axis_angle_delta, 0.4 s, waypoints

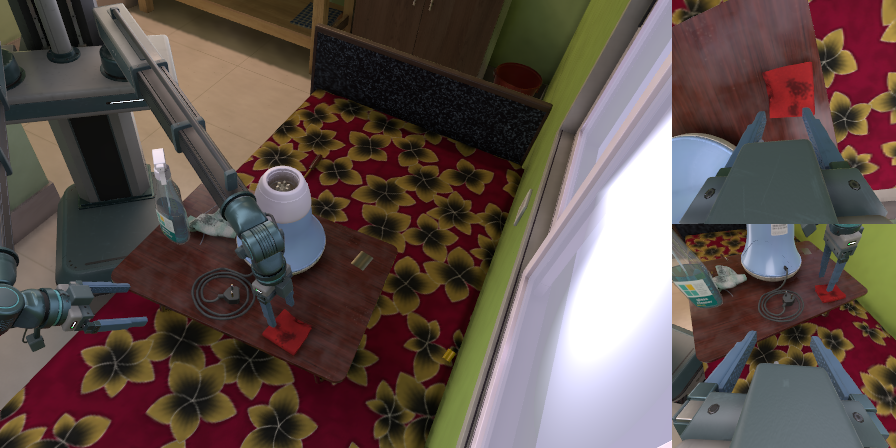R 841 124 359, -24 75 -62, 96 30 -1, 80. L 883 421 272, 9 14 -99, 60 -79 -6, 54. Camera 1436 264 1245, -60 28 -75, 31 94 10

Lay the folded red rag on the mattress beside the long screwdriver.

right position: 0.0 0.0 0.0; rotation: -0.81 -0.58 -0.09 0.1
left position: 3.4 -1.1 0.0; rotation: -0.35 -0.63 -0.69 2.6; gripper: 2.8
